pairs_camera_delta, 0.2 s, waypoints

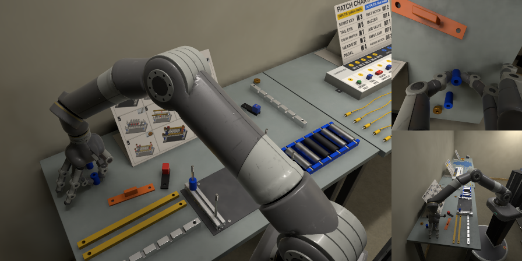R -330 150 1025, 1 74 67, -74 45 -49, 18, tips 0 -22 175, 30 107 171, 0 18 178, -30 107 170. Base. Camera 1635, -1 -74 -67

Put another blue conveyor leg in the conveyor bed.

position x=+0 y=-13 z=-13 grip=-15 thumb thumb_x=+0 thumb_y=+9 thumb_z=-3 index index_x=+0 index_y=+2 index_z=-1 middle middle_x=+0 middle_y=-14 middle_z=-5 ring ring_x=+0 ring_y=-8 ring_z=+5 | base forward=+0 left=+0 turn_left=+0.0
